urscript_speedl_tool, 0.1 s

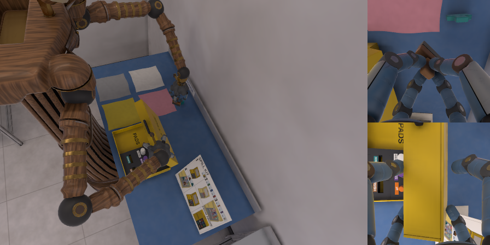R -11 1250 520, -6 85 52, 94 22 -26, 108, tips 0 -64 179, 64 0 179, 0 64 178, -63 0 178. L 105 1364 983, -6 100 -3, 40 5 92, 10, tips 0 15 178, 20 0 178, 0 -15 178, -18 0 178. Base. Camera 2392, 10 86 49, 99 -11 0

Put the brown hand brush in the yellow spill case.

speedl(in_tool([0.040, 0.035, -0.006, 0.06, -0.10, 0.11]), a=5) # right
rq_move(115) # right
set_thumb([0.000, 0.000, 0.000]) # right
set_index([0.000, 0.000, 0.000]) # right
set_middle([0.000, 0.000, 0.000]) # right
set_ring([0.000, 0.000, 0.000]) # right
speedl(in_tool([0.143, 0.141, -0.030, 0.00, 0.00, 0.04]), a=5) # left
rq_move(255) # left
set_thumb([0.000, 0.000, 0.000]) # left
set_index([0.000, 0.000, 0.000]) # left
set_middle([0.000, 0.000, 0.000]) # left
set_ring([0.000, 0.000, 0.000]) # left
set_base([0.000, 0.000, 0.00])
